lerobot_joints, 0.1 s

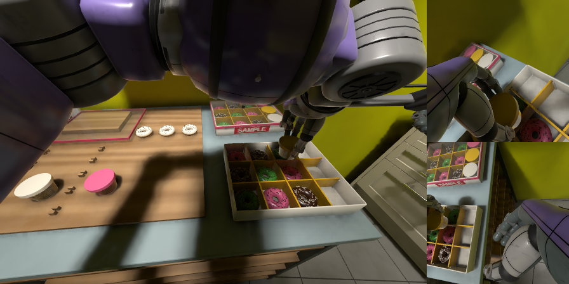R joints 133 84 -65 75 -63 111 -148, 411 -440 181, -41 68 -61, 81 -3 -59, 39, tips 15 20 124, 21 74 125, 4 74 125, -12 75 122. L joints 149 -7 -92 92 74 -79 84, 468 -215 98, 0 0 -100, -94 33 0, 54, tips 16 -12 125, 24 -81 126, 7 -81 125, -10 -42 57. Torso joints 231. Base. Camera 222 -6 320, 76 -5 -65, -7 -100 0
{"right_j1.pos": 133.5, "right_j2.pos": 84.2, "right_j3.pos": -65.1, "right_j4.pos": 74.6, "right_j5.pos": -62.7, "right_j6.pos": 111.5, "right_j7.pos": -148.2, "right_grip.pos": 41, "right_thumb_x.pos": 14.7, "right_thumb_y.pos": 19.7, "right_thumb_z.pos": 124.4, "right_index_x.pos": 20.6, "right_index_y.pos": 73.8, "right_index_z.pos": 125.2, "right_middle_x.pos": 4.3, "right_middle_y.pos": 74.2, "right_middle_z.pos": 125.1, "right_ring_x.pos": -12.2, "right_ring_y.pos": 75.4, "right_ring_z.pos": 121.6, "left_j1.pos": 149.3, "left_j2.pos": -7.3, "left_j3.pos": -91.9, "left_j4.pos": 91.8, "left_j5.pos": 74.1, "left_j6.pos": -78.8, "left_j7.pos": 83.9, "left_grip.pos": 56, "left_thumb_x.pos": 15.6, "left_thumb_y.pos": -12.3, "left_thumb_z.pos": 124.6, "left_index_x.pos": 23.7, "left_index_y.pos": -81.2, "left_index_z.pos": 125.6, "left_middle_x.pos": 6.7, "left_middle_y.pos": -81.2, "left_middle_z.pos": 125.2, "left_ring_x.pos": -9.9, "left_ring_y.pos": -42.5, "left_ring_z.pos": 57.0, "t1.pos": 230.6, "forward.pos": 0.0, "left.pos": 0.0, "turn_left.pos": 0.0}

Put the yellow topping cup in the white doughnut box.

{"right_j1.pos": 133.5, "right_j2.pos": 84.2, "right_j3.pos": -65.1, "right_j4.pos": 74.6, "right_j5.pos": -62.6, "right_j6.pos": 111.5, "right_j7.pos": -148.2, "right_grip.pos": 41, "right_thumb_x.pos": 14.9, "right_thumb_y.pos": 19.7, "right_thumb_z.pos": 124.5, "right_index_x.pos": 20.5, "right_index_y.pos": 74.0, "right_index_z.pos": 125.2, "right_middle_x.pos": 4.3, "right_middle_y.pos": 74.1, "right_middle_z.pos": 125.3, "right_ring_x.pos": -12.2, "right_ring_y.pos": 75.4, "right_ring_z.pos": 121.6, "left_j1.pos": 149.4, "left_j2.pos": -12.1, "left_j3.pos": -91.1, "left_j4.pos": 88.2, "left_j5.pos": 73.9, "left_j6.pos": -79.4, "left_j7.pos": 84.2, "left_grip.pos": 41, "left_thumb_x.pos": 16.0, "left_thumb_y.pos": -19.4, "left_thumb_z.pos": 124.2, "left_index_x.pos": 23.3, "left_index_y.pos": -78.5, "left_index_z.pos": 124.7, "left_middle_x.pos": 6.7, "left_middle_y.pos": -76.4, "left_middle_z.pos": 124.4, "left_ring_x.pos": -9.9, "left_ring_y.pos": -42.5, "left_ring_z.pos": 57.0, "t1.pos": 230.6, "forward.pos": -0.2, "left.pos": 0.2, "turn_left.pos": 0.0}
